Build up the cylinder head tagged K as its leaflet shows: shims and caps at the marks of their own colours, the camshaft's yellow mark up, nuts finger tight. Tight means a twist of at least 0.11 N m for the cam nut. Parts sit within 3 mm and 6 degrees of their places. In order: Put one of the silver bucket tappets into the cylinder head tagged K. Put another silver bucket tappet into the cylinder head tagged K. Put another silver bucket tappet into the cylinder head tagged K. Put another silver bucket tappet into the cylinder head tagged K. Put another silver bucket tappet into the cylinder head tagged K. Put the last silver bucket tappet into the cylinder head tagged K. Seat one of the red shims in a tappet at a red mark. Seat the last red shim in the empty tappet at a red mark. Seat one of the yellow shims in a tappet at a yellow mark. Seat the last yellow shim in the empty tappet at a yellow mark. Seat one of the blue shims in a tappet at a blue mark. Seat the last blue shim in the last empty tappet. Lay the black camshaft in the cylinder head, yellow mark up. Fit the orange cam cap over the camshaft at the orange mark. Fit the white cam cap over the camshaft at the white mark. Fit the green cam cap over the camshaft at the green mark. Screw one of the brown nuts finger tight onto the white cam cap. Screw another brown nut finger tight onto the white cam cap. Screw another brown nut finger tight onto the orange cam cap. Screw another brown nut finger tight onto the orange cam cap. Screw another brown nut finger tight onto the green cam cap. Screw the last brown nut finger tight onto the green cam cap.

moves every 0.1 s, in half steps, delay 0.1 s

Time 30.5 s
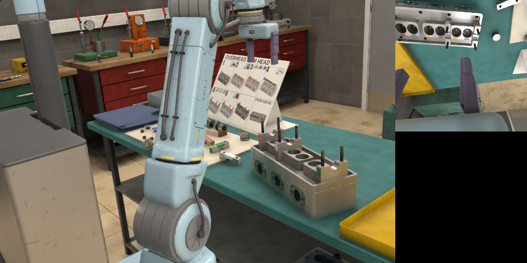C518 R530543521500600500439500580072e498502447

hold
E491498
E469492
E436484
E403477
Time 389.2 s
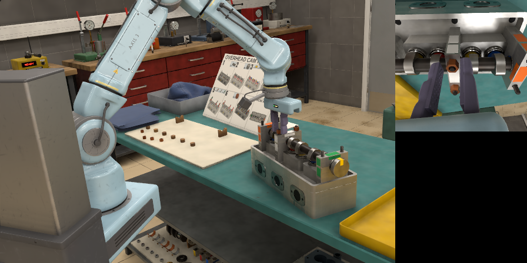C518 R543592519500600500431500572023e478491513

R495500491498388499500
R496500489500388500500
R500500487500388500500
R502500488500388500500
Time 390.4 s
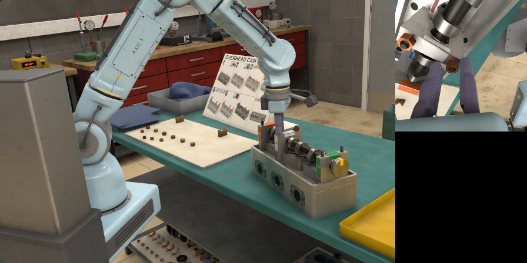C518 R544592514501600500470500405023e484490492

R500502503500486500500
R502502504
R502500504
hold
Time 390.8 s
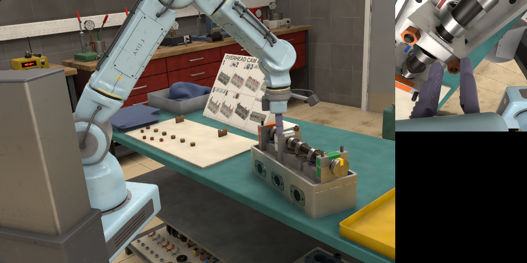C518 R545592515501600500479500402023e485491492

hold
hold
R500500500500500500492
hold
hold
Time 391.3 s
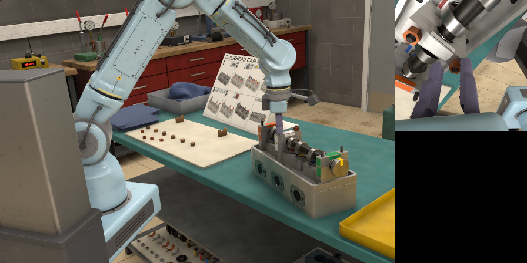C518 R545592515501600500479500402016e485491492

hold
R500500500500500500485
hold
R500500500
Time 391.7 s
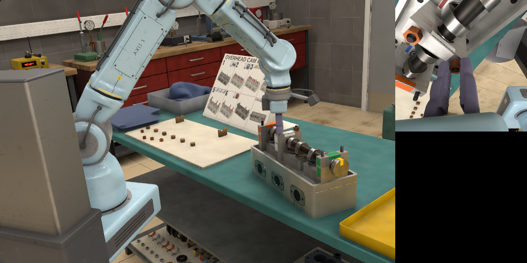C518 R545592515501600500479500402012e485491492

hold
hold
hold
R500500500500508500500
R497498500500516500500
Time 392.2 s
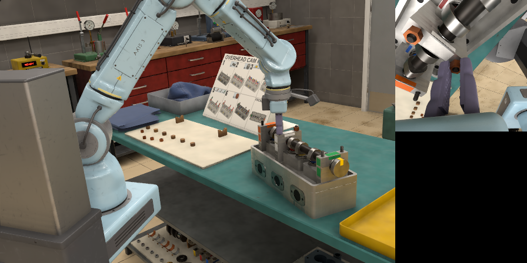C518 R545592515501600500476500403012e485491492

R497498500500526500500e493498515
R497498500500534500500
R497500500500544500500
R497500500502552501500
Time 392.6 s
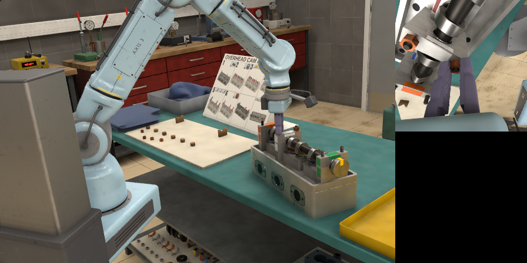C518 R544592516501600500453500412012e483490495

R496500502500556500500
R496500502500556500500
R497498503500554500500
R497498503500554500500
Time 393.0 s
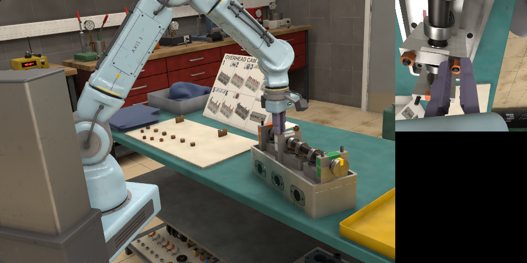C518 R544592516500600500421500439012e482490499

R497498503500556500500
R497498503500556500500
R497498503501554498500
R499498504501554498500
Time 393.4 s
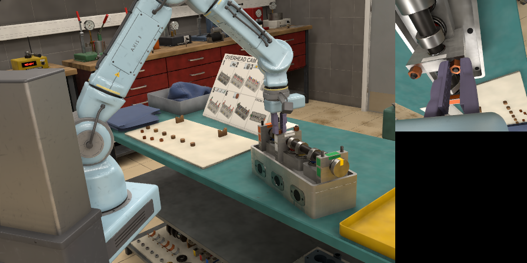C518 R544592516501600500403501477012e481490503

R499498504502554501500
R500498503502556501500
R500498503500554500500
R500498503500554500500
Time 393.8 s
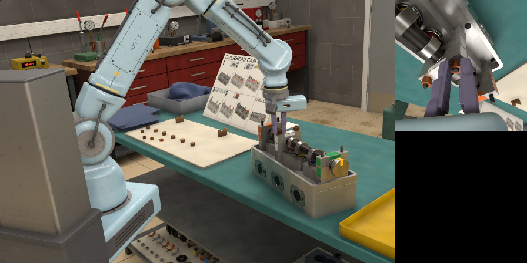C518 R544592517500600500402500517012e480491506

R500498503500556500500
R502498504500554500500
R502498504500554500500
R502498504500556500500e494504526
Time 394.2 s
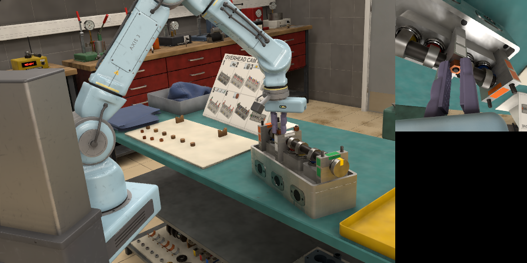C518 R544592518501600500417500556012e479491511

R503498503500554500500e494506526
R503498503500554500500e497506523
R503498503500554500500e495506522
R503498503500554500500e496506520
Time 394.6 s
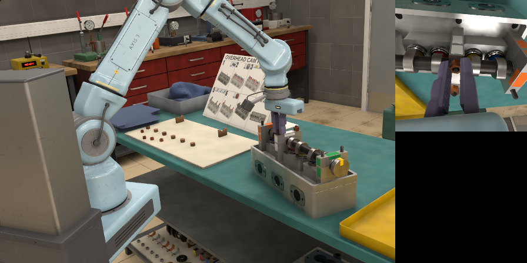C518 R544592518501600500447500585012e478493516

R503498503500554500500e496506520
R504498501500554500500e497508523
R504498501503556500500e497508523
R504498501503556500500e498508522
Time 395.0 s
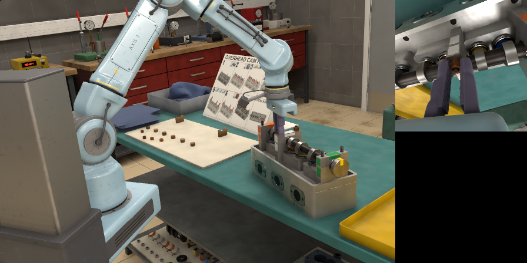C518 R545592518501600500487500599012e477494521

R503498500500554500500
R504498498500554500500
R504498498500554500500
R504498498500554500500
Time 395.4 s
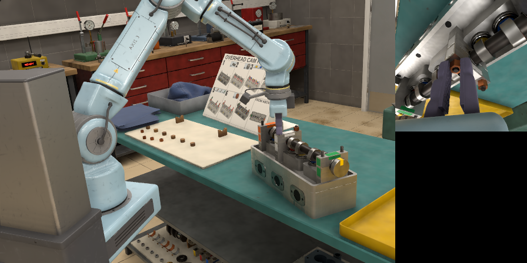C518 R545592518501600501528499596012e477497526

R504498498500554500500
R504498498500554500500
R504498498500554500500
R503498497500556500500
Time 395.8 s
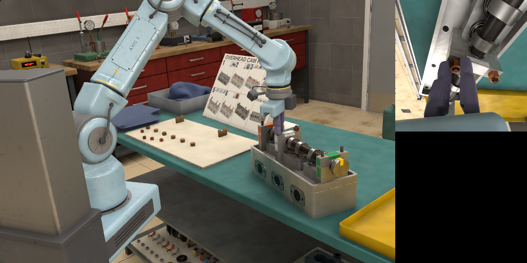C518 R546592518501600500565499576012e476499531

R503498497502556501500
R503498497502554501500
R503498497500554500500
R501498496500554500500
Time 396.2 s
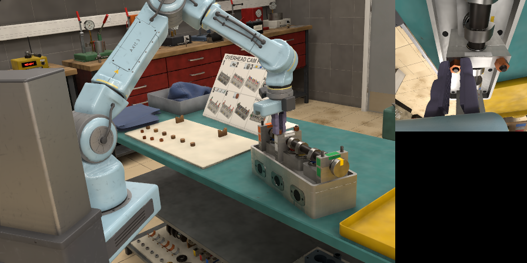C518 R546592518501600500590499543012e476503535

R501498496500554500500
R501498496500556500500
R501498496500554500500e498524527
R501498496500556500500
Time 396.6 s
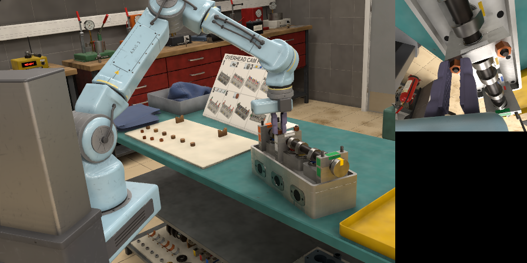C518 R546592517501600500600499503012e476507541

R499498494500556500500
R498498496500554500500
R498498496500554500500
R498496496500554500500
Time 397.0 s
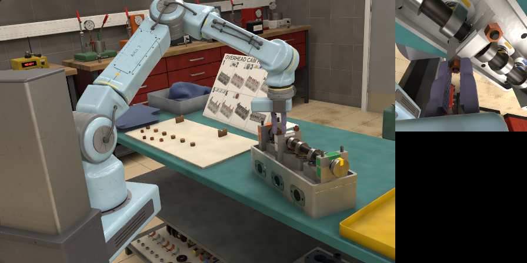C518 R546592516501600500592499462012e476512546

R498496496500554500500
R498496496502554501500
R498496496502554501500
R497496497500554500500
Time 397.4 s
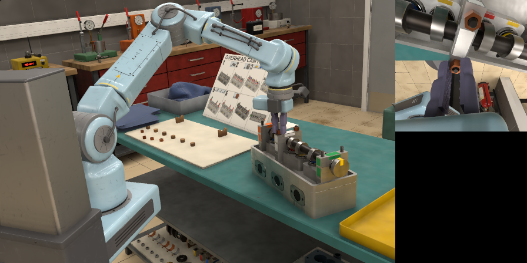C518 R546592516500600500569500428012e476517550

R497496497500554500500
R497496497500554500500
R497496497500556500500e499532523
R497498497500554500500
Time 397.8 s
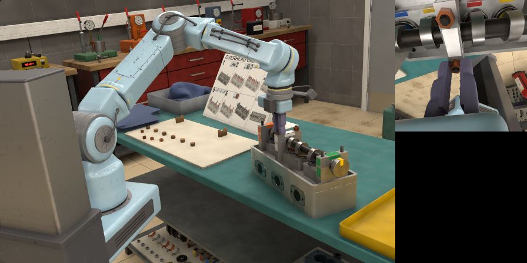C518 R546592516500600500533500406012e476523555

R496498499500554500500
R496498499500554500500
R496496499500548500500
R496496499500538500500
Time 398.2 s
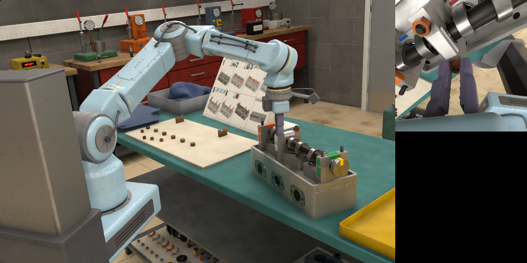C518 R545592515500600500495500400012e476530558

R497496500500528500500
R497496500500520500500
R498496499500510500500
R498496499500504500500
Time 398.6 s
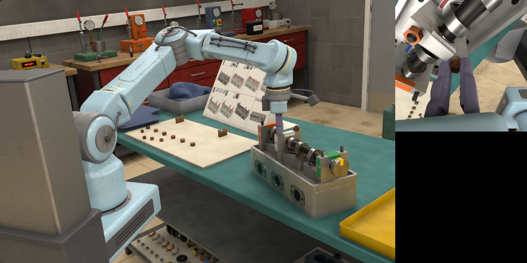C518 R545592515501600500479500402012e476532560

hold
hold
R498496499500500500514
R498496499500500500511
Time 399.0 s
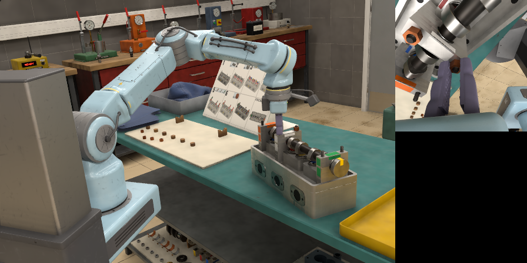C518 R545592515501600500478500402014e476532560

hold
hold
hold
R498500496
R501498493500490500500
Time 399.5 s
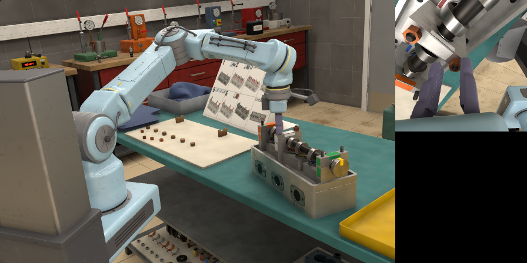C518 R545592515501600500478500402023e476532560

R501496493500474500500
R504498495500454500500
R507500498500432500500
R510500500500412500500
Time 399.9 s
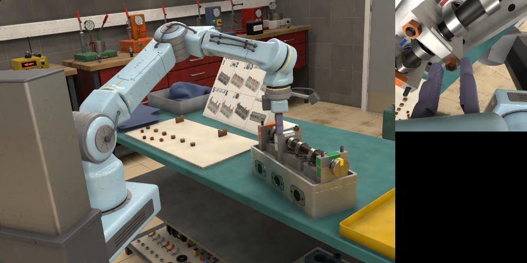C518 R545591514501600500504500400023e477526556

R509498505500400500500
R508498506498392499500e500452466
R508498506498390499500e501456464
R508500509500386500500
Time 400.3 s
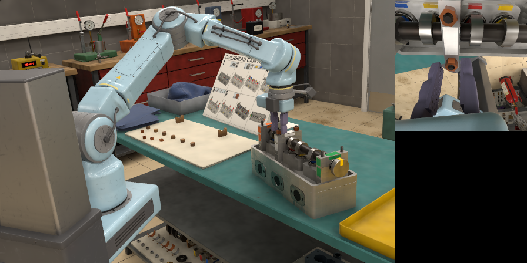C518 R547591515501600500573499431023e477515548

R505500509500390500500
R501498511498388499500
R500498513498388499500
R498498512499388502500
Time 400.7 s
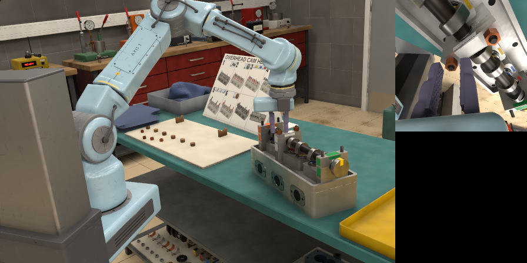C518 R548591517501600500600499509023e477505538

R497500510499388502500
R492500509500386500500
R491498505500390500500
R491498505500390500500e499476460
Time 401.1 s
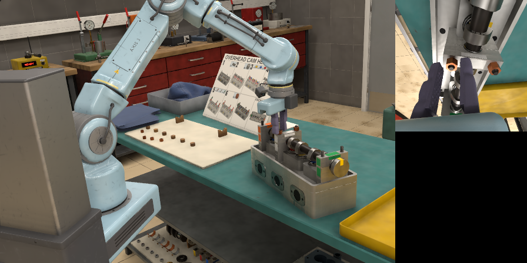C518 R547591519501600501559499581023e477498528

R489500504500388500500e499478463
R489502501498388499500
R490500497498386499500
R490500497500388500500
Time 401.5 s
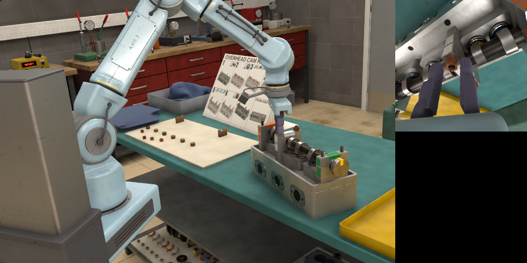C518 R544591519501600500479500598023e477493519

R491500495500388500500
R494500492500390500500
R495500491500388500500
R496498489498388499500
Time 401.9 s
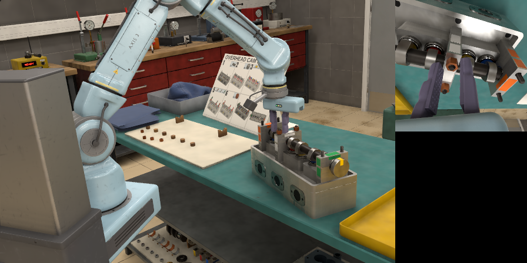C518 R543591518500600500413500549023e479490509

R496498489498388499500
R499500489500386500500
R503502490500388500500
R505500491500392500500
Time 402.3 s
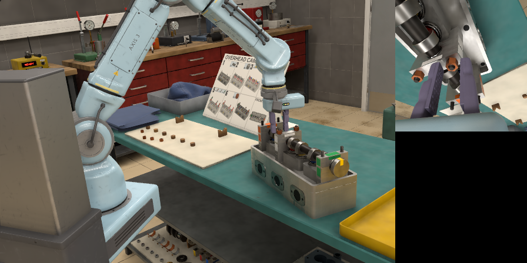C518 R542591516500600500406500466023e481489500

R505500491500404500500
R506500492500418500500
R505502497500432500500
R506502499500444500500e506504489
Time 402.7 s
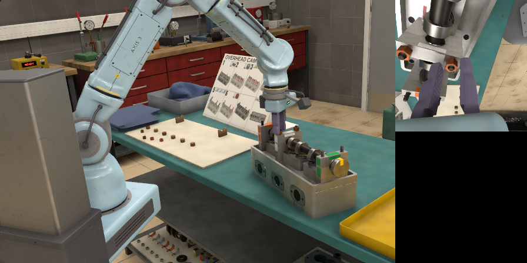C518 R544591514501600500449500414023e483490494

R506502499500458500500
R503500503500470500500
R502502504500482500500
R502502504500490500500
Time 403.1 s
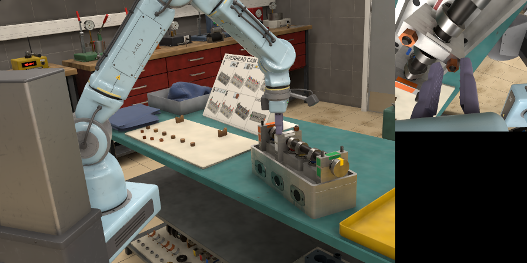C518 R544592515501600500476500403023e484490493

hold
R500500503
hold
hold
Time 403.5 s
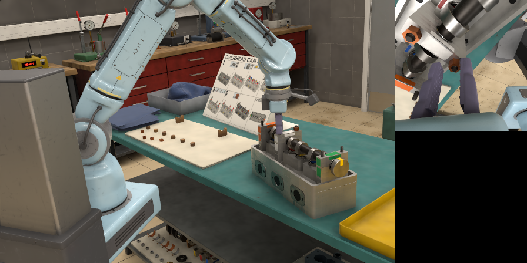C518 R545592515501600500479500402023e484490493

hold
R500502500500500500492
R500502500500500500477
R500502500
hold
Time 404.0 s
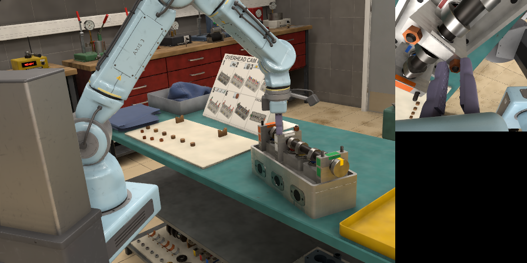C518 R545592515501600500479500402012e484491493

hold
hold
hold
R500500500500508500500
R500502500502518501500
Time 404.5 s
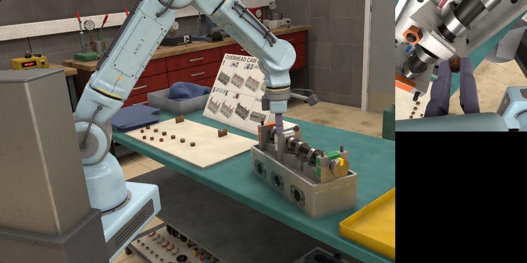C518 R545592516501600500476500403012e484491493

R500502500502526501500
R500502500500534500500
R497502500500544500500
R497502500500552500500
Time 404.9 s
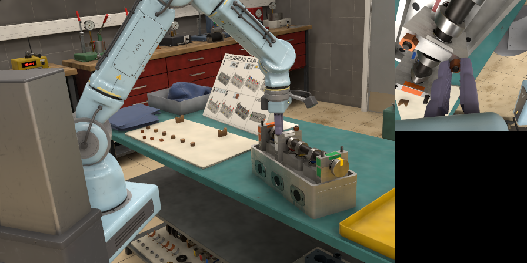C518 R544592516501600500453501412012e483490495

R499500502500554500500
R499500502500556500500
R499500502500554500500
R499500502500554500500
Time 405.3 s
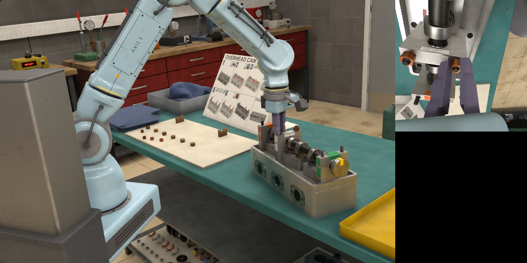C518 R544592516501600500421501438012e482490499

R499500502500554500500
R499500502500556500500
R499500502500556500500
R500500503500554500500
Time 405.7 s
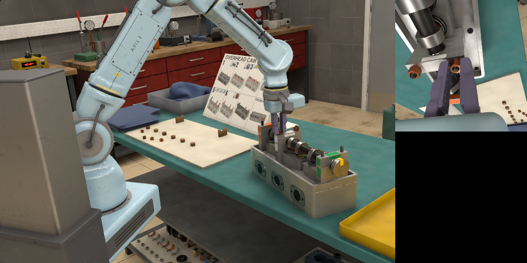C518 R544592517501600500403501476012e481490502

R500500503500554500500
R502500501500554500500
R502500501500554500500
R502500501502556501500
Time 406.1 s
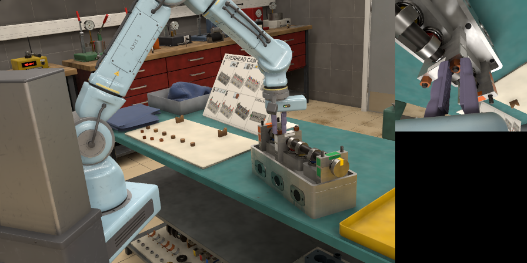C518 R544592517501600500401501517012e480491506

R502500501500554500500
R503500503500554500500
R503500503500554500500e496506527
R503500503500554500500
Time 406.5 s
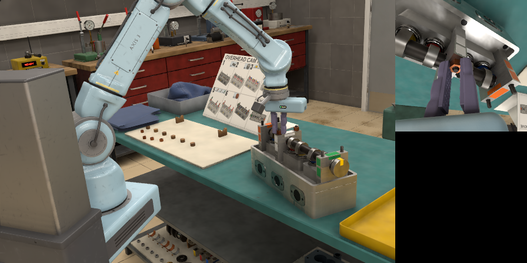C518 R544592518500600500417500555012e479491511

R503500503500554500500
R503500503500554500500
R504500501500554500500
R504500501500556500500
